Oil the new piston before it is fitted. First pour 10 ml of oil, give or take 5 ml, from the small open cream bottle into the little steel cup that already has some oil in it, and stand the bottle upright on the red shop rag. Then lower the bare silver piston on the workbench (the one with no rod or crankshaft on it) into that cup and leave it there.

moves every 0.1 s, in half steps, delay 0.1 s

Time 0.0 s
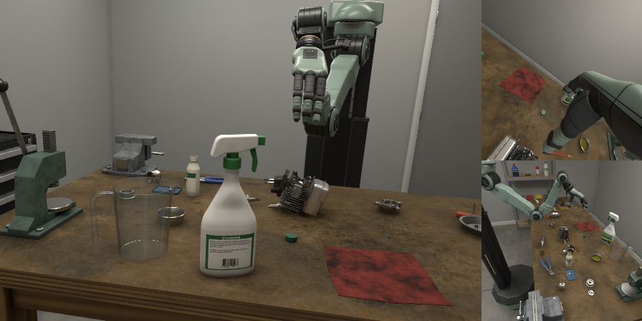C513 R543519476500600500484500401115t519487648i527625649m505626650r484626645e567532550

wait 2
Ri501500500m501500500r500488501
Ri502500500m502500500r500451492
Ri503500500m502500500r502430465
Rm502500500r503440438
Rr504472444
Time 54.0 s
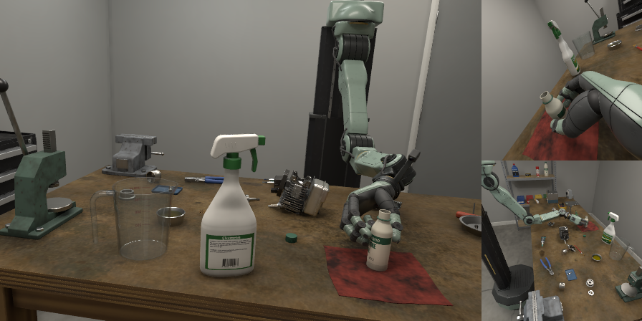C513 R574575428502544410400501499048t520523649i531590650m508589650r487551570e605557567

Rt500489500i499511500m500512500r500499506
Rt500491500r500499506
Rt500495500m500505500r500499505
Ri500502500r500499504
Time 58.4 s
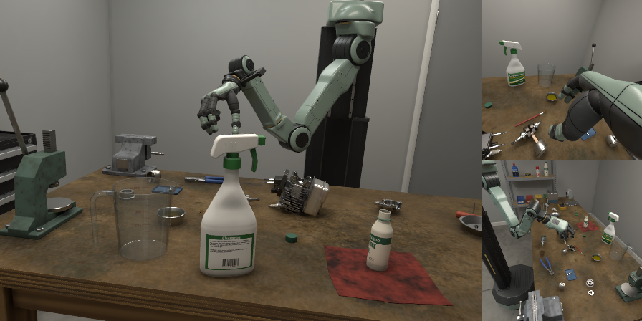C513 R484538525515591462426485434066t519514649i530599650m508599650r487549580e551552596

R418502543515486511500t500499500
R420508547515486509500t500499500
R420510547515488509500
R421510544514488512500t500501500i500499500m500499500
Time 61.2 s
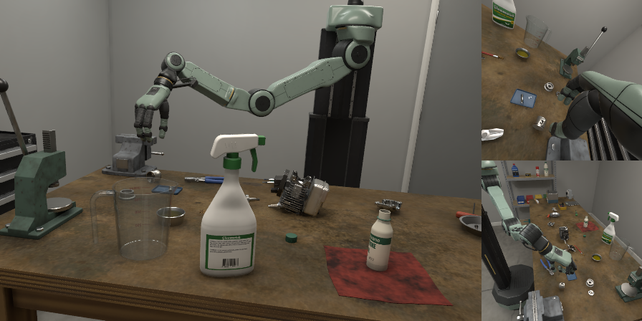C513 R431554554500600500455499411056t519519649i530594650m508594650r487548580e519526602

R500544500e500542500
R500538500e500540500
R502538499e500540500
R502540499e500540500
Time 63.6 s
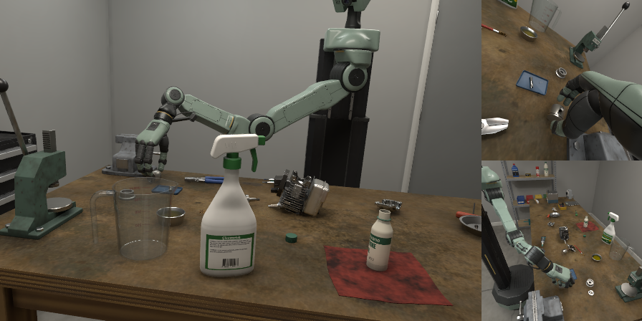C513 R431580554500600499455499411047t520524648i531590650m508590650r486548579e520547602

hold
Rt500499500
Rt500501500i500498500m500498500
Rt500501500i500499500m500499500
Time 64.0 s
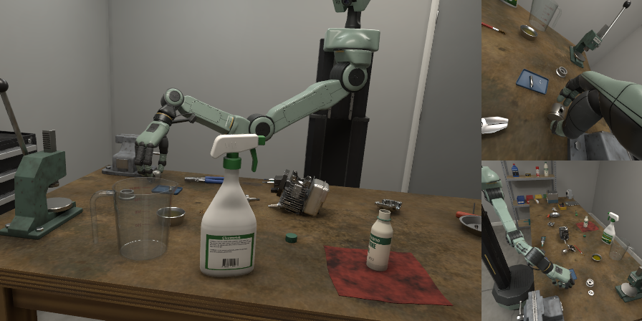C513 R431581554500600499455499411047t520523648i531589650m508589650r487548579e520547602

Rt500504500i500498500m500498500r500500499
Rt500500501r500500501
Rt500499500
Rt500504500i500497500m500497500r500500499
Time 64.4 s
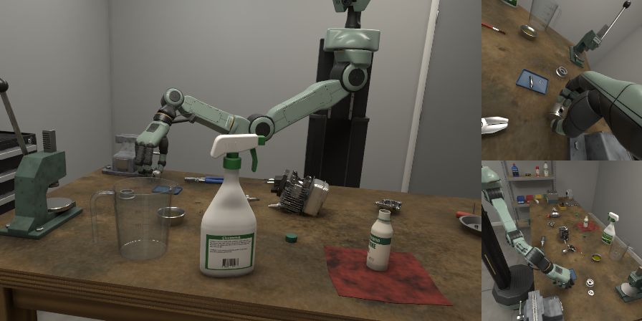C513 R431581554500600499455499411044t520524649i530587650m508588650r487548580e520548602

Rt500502500i500499500m500499500r500500499
Rt500505500i500496500m500496500r500499500
Rt500502500i500499500m500499500r500500501
Rt500506499i500497500m500497500r500500499
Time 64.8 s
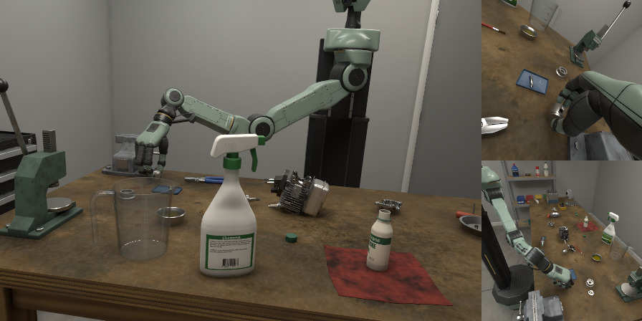C513 R431581554500600499455499411037t520528649i530584650m508584650r487548580e520548602

Rt500501500r500501500
Rt500502500
Rt500499500r500500501
Rt500503500i500496500m500496500
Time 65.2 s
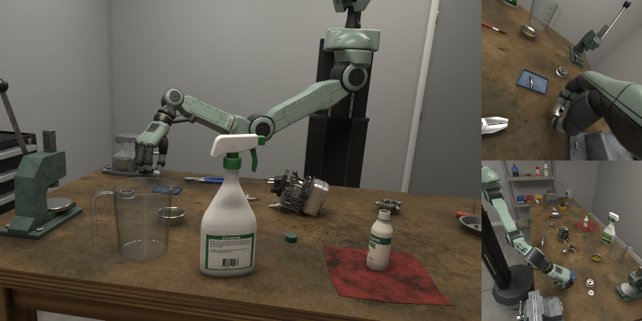C513 R431581554500600499455499411033t520531648i530582650m508583650r487549579e520548602

Rt500504500i500495500
Ri500495500m500495500
Rt499500500i500499500m500499500
Rt500504499i500498499m500498499r500500499
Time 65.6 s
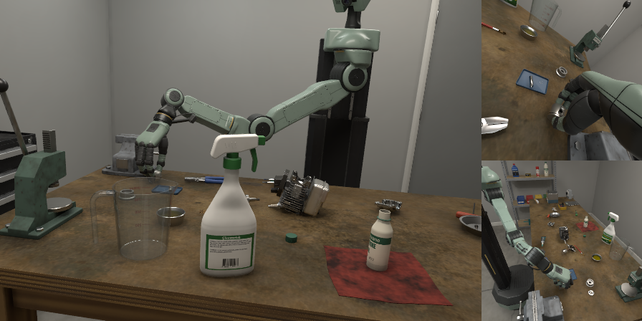C513 R431581554500600499455499411029t520532649i531579650m508579650r487548580e520548602

Rt501509498i500497499m500497499r500500496
Rt501512497i499496499m500496498
Rr500500496
Ri499494498m500494498r500500497
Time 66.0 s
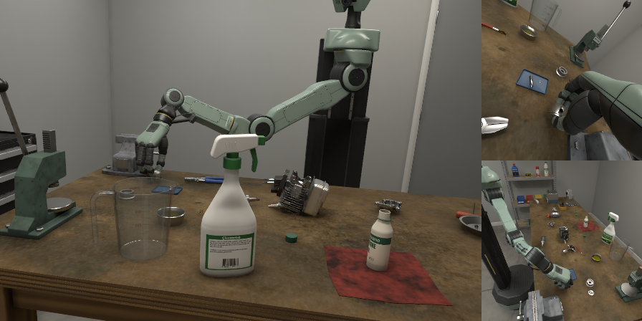C513 R431581554500600500455499411027t520534648i530579650m508579649r487548576e520548602

Rr500500497
Ri500494499r500500497
Rm499496499r500501497
Rr500501497
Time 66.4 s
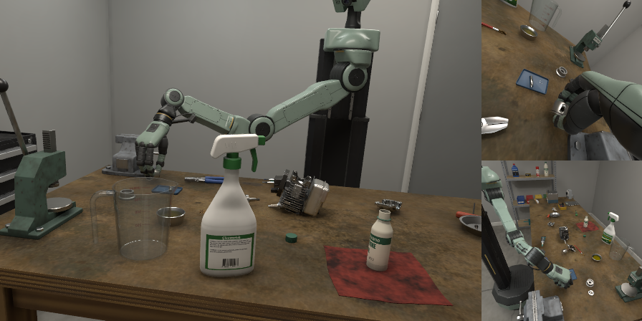C513 R431581554500600499455499411020t520537647i530576649m509576649r487549572e520548602

Rt501507499i500496499r500501497
Ri500495499r500501497
R500496500t501508499m500497500
R502492499
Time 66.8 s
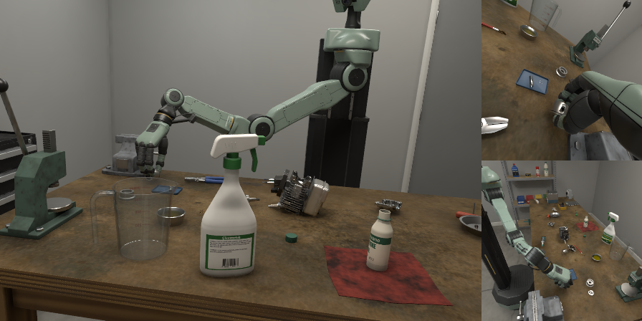C513 R431581554500600499455499411020t520537648i530576650m508576649r487550568e520547602

R504486498t501509498i500495499m499496499r500502499
R503482497
R505476491
R506470484
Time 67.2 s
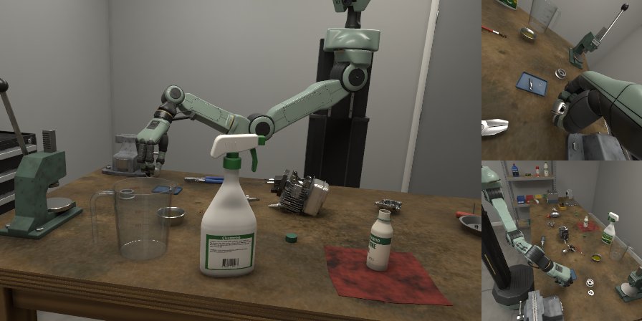C513 R431577553500600499455499411020t520537648i530576650m508576649r487552567e520547601

R509466475t501510498i500494499m500496499
R511466465502502499500
R516468454
R519470447502504499500
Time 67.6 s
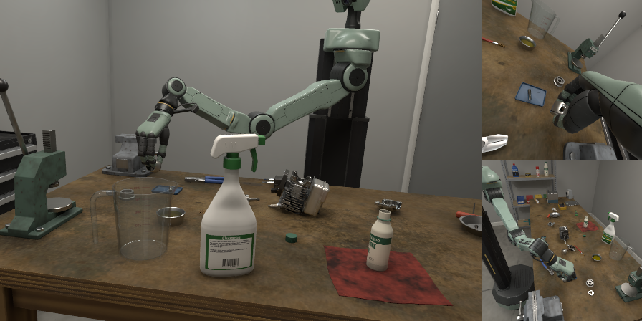C513 R434570546500600500454500411019t519537649i530575650m509575649r487552567e520544597

R526474437t501508498i500496499
R530478433502504499500t501507498m499497499
R532482426502506499500t501506498i500497499m499498499
R532484417502506499500
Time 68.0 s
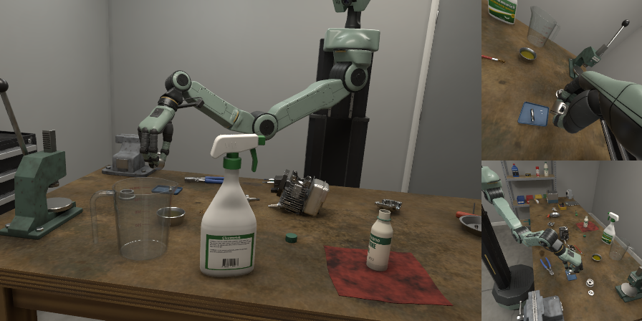C513 R440565531501600502451502413019t519537648i530575650m508575649r487552567e522543588

R535486412502504499500
R536488411502504499500t502509498i500496499
R533494413502506499500t502510497i500495498m499497499
R526496413500506500500t502511497
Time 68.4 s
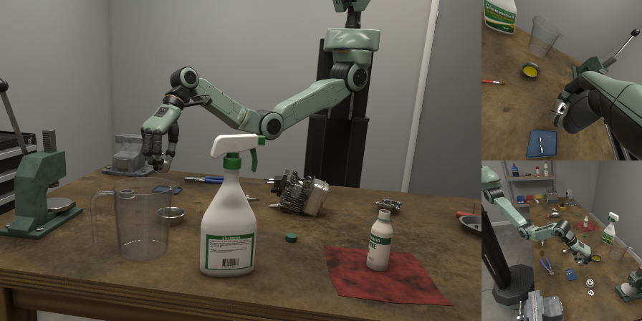C513 R447563511502600503447504415019t520537648i530575650m508575649r487552567e526540576

R527498415500506500500m499496499
R531502420502506499500
R531506424502506499500
R529510429500506500500
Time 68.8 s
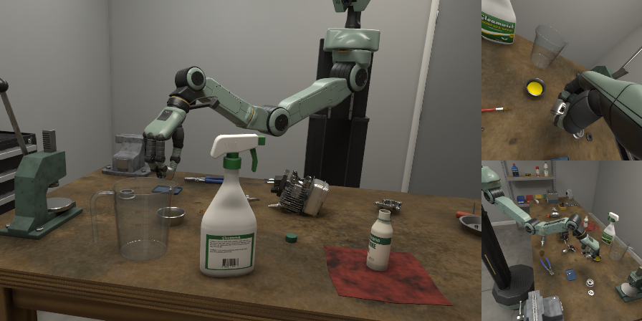C513 R454564494503600505443506418019t520537648i530575649m508575649r487552567e530535566

R525510435500506500500
R520510444502504499500
R519514451502504499500
R518518456500504500500
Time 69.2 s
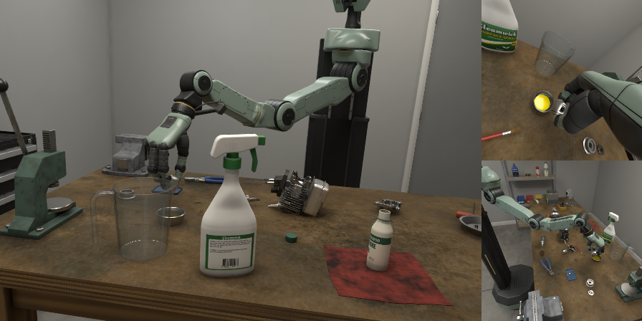C513 R459566481505600506440508420019t520537648i530575649m508574649r487552567e533529559

R513520464500504500500
R508518473500504500500
R507516480500504500500
R506514484
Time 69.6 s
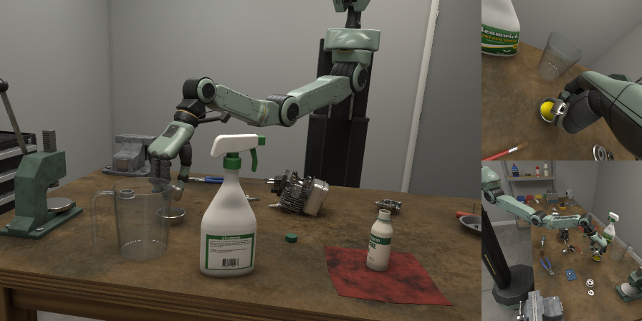C513 R461570475505600507438509422019t520537648i530575649m508574649r487552567e534526555

R505510491
R501508497500502500500
R500504500
hold
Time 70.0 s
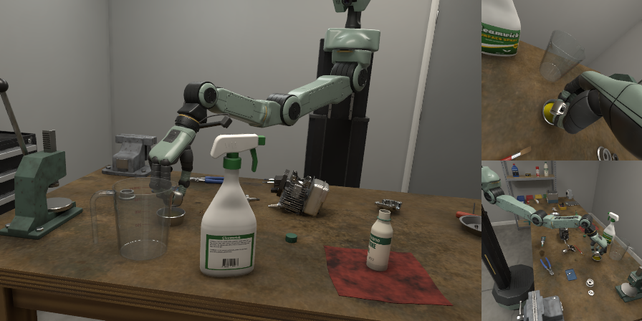C513 R461573473505600507437509423019t520537648i530575649m508574649r487552567e535525554

hold
R500500500
R502502499
R503506501
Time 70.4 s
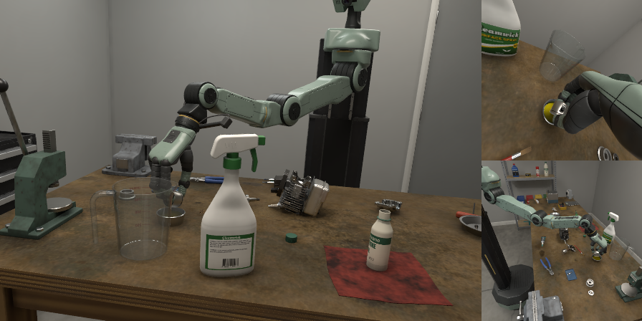C513 R462573473505600507437508423019t520537648i530575649m508574649r487552567e535525554

R503508501502500499500
R500510500
R499508498502500499500
R500510500
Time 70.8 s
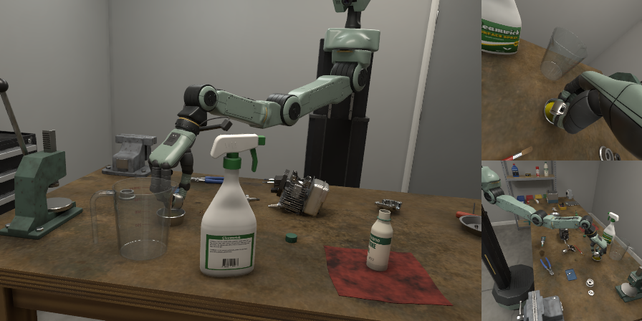C513 R462575473506600508437510423019t520537648i530575649m508574649r487552567e535524554

R499510498
R499510498502500499500
R498508501
R499506503
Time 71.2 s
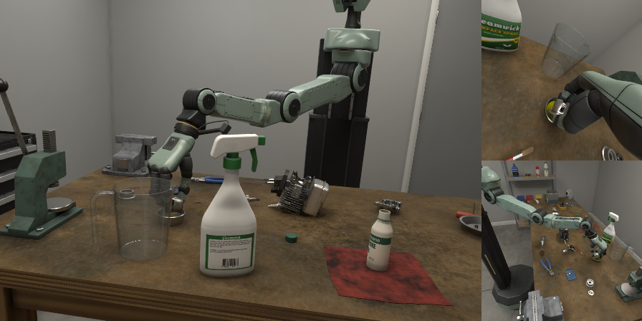C513 R461577473507599509437511423019t520537648i530575649m508574649r487552567e535522553

R501508502501500497500
R502506499
R500504500
R500506500
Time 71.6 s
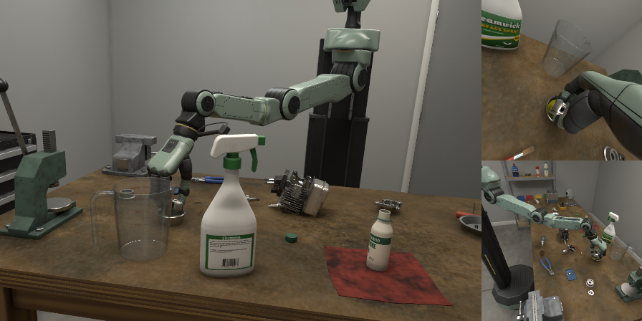C513 R462579473508599509437512423019t520537648i530575649m508574649r487552567e534520553

R500504500
R502504499
R500504500
hold
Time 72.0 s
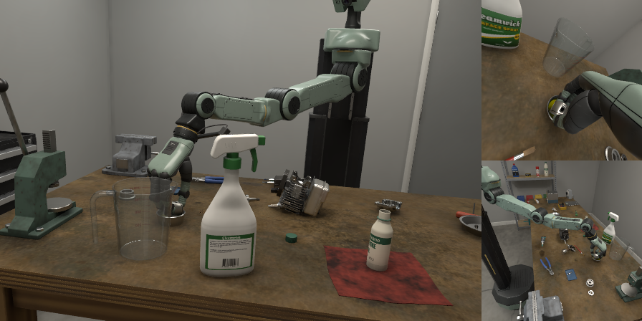C513 R462580473508599509437512423019t520537648i530575649m508574649r487552567e535520553

R500502500
hold
R502502499
hold
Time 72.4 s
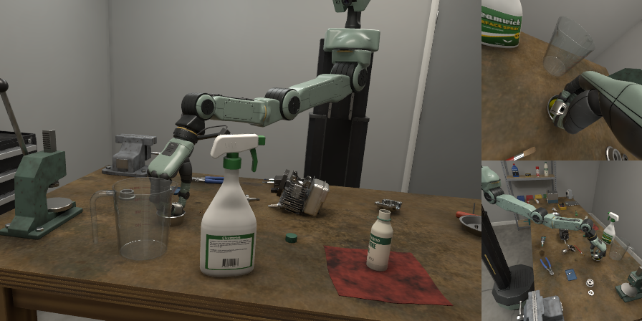C513 R462581473508599509437512423019t520537648i530575649m508574649r487552567e535520553

hold
hold
R501500502t501510498i500496500m500498500
Rt501507499i500497500m500499500
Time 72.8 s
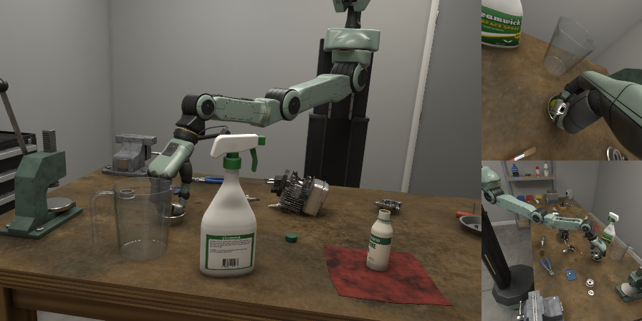C513 R462581473508599509437512423019t520537648i530575649m508575649r487552567e535521553

R500502500t500502500i500499500
Rt500499500i500500499m499500500
hold
Rt500499500i500501500m500502500
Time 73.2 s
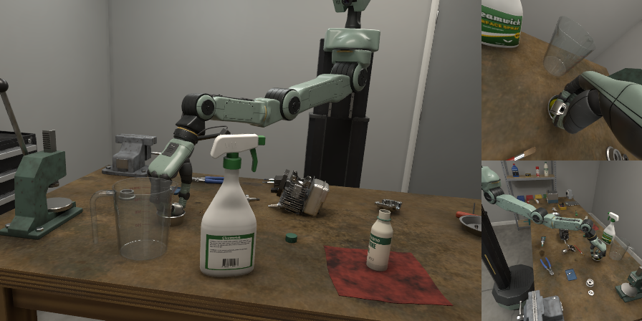C513 R462581473508599509437512423021t520536649i530576649m508574649r487552567e535520553

Ri500501500
Rt500500499m500502500
Rt500497500i501503500m500504501
Ri501503500m499505501
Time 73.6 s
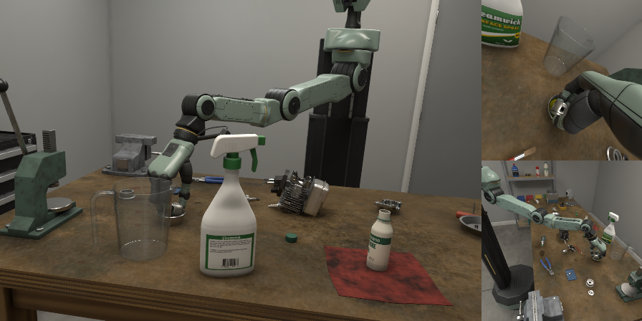C513 R462581473508599509437512423022t520535648i530577649m508575649r487552567e535520553

Rt500498500i501503500
Rm499505501
hold
Rt500499500i501502500m500504501
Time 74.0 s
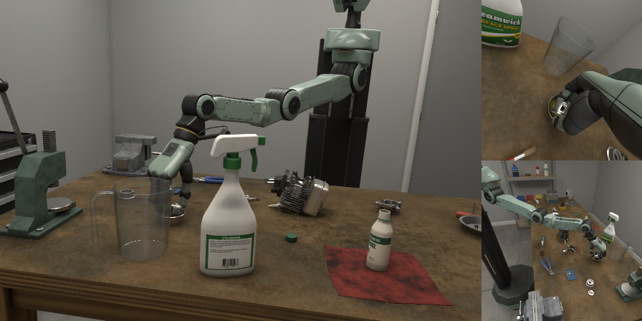C513 R462581473508599509437512423028t520533648i530580649m508579649r487552567e535520553

Rt500496500i501505500m499508501r500498505
Ri501506500m499509501r500498506
Ri501505500m499509501r500499506
Rt500497501i501505501m499509502r500499506
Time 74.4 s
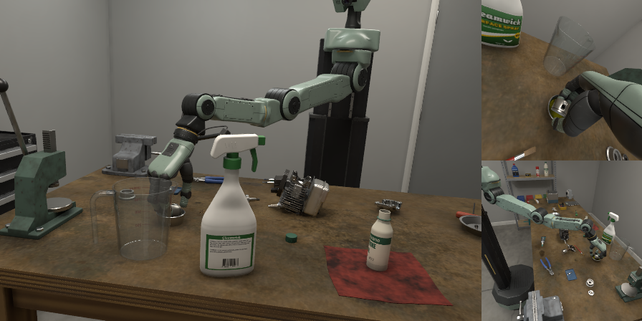C513 R462581473508599509437512423037t519529648i530586649m508584649r487550573e535520553

Rt500496501i501505501m499509502r500499506
R500500500i501505501m499509502r500498505
R500500500t500496500i501505500m499510502r500499503
R500500500t500498500i502502500m499508502
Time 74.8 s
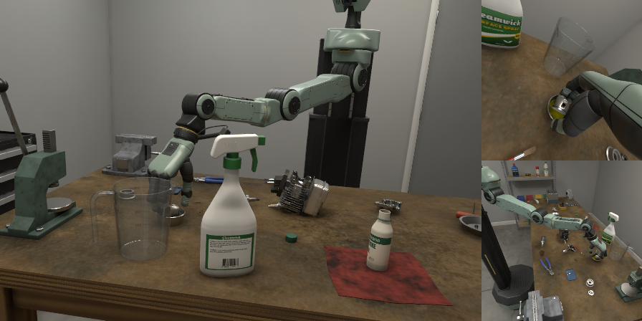C513 R462580473508599509437512423046t519525649i530592650m508590649r487548579e535520553

R500498500t500495499i502505499m499510501
Rt500497500i502502500
R500500500t500494500i501505500m498511501
R500498500i501503500
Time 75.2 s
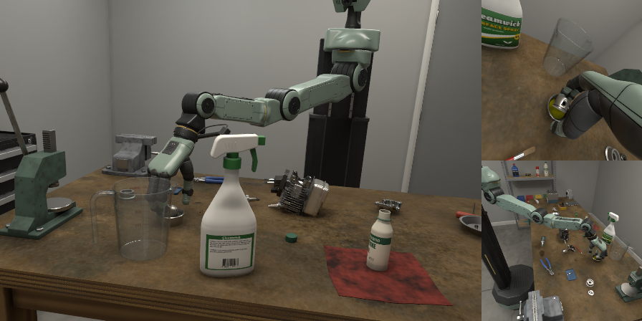C513 R462580473508599509437512423056t519521649i531597650m509595649r487548580e535520553

hold
Ri502500500
Ri502498500m498504501
Ri502497500
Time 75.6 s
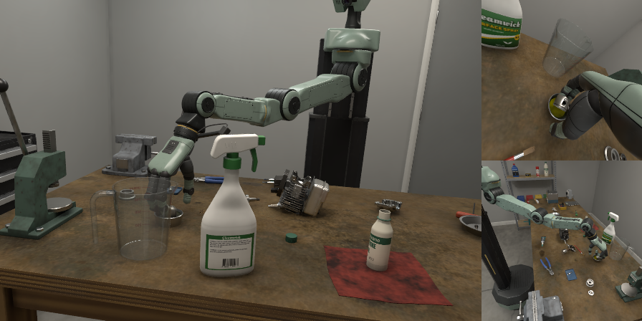C513 R462579473508599509437512423062t519518649i531599650m508598650r487548580e535520553

Rm498503501
Ri502496500m498502501
Ri502496500
Rm498502501
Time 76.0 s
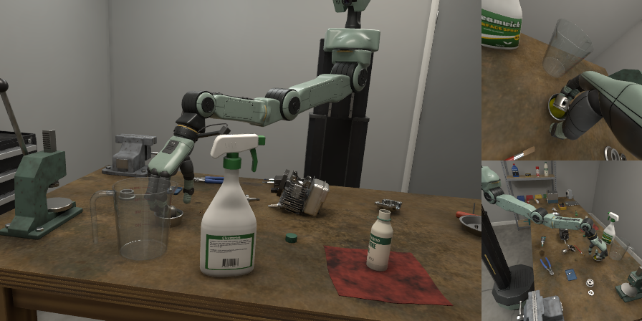C513 R462579473508599509437512423060t519518649i531597650m508597650r487548580e535520553

Ri502497500m498501501
Ri502497500
Rm498501501
hold
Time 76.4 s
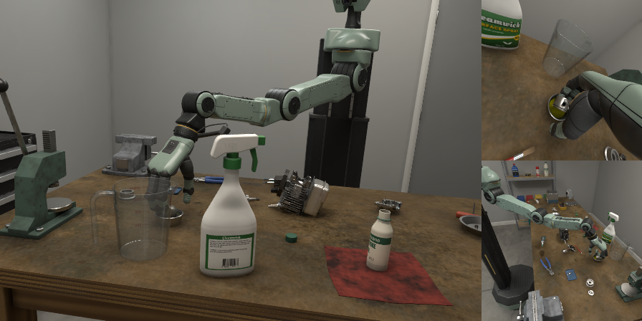C513 R462579473507599509437512423059t519518649i531595650m508596650r487548580e535520553

Rm498501501
Rm498501501
R501502502
R501500502m498501501
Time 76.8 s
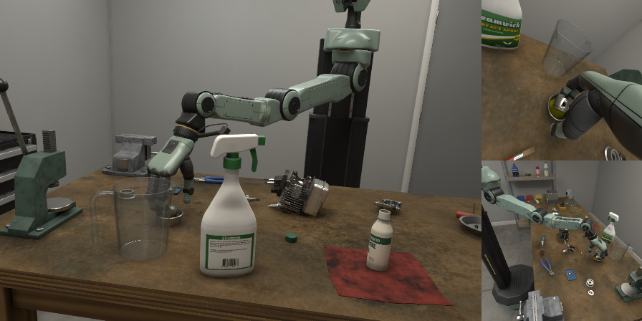C513 R462579473507599509437512423058t519518649i531595650m508595650r487548580e535520553

R501496502m498501501
R504496505
R505496507
R506498508
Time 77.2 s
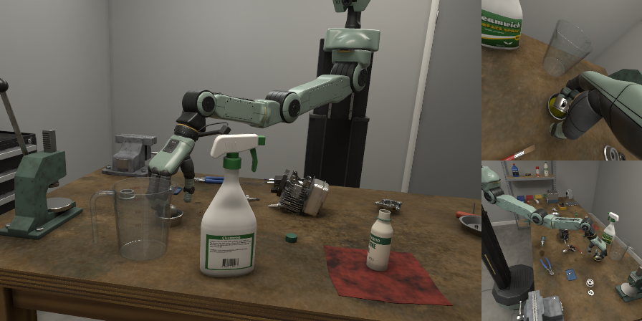C513 R462579474508599509437512423058t519518649i531594650m508595651r487548580e535524554

R506498508m498500500
R508500508
R507500506i501500500m498500499
R504504505
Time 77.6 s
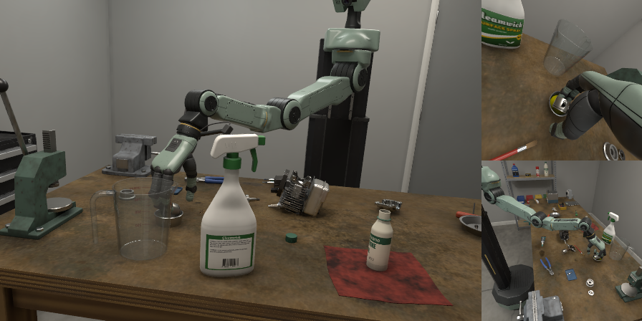C513 R464579476508599509437512423057t519518649i531594650m508595650r487548580e536529555

R501502502
R500504500498500501500i502501500
R502506499497500503500
R500506500495500504500
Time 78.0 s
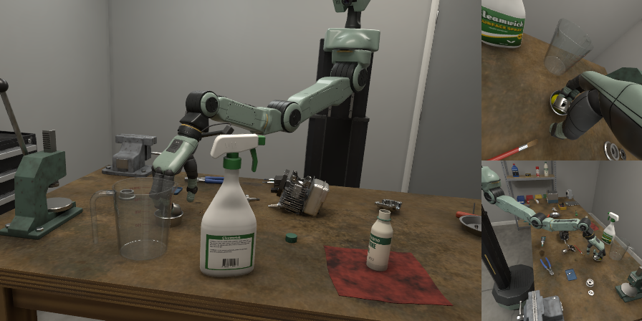C513 R464579476506599508437510423058t519518649i531595650m508594650r487548580e537532556

R499504498495500504500
R499506498497500503500
R499506498497500503500i502501500
R499508498494500502500m499502501
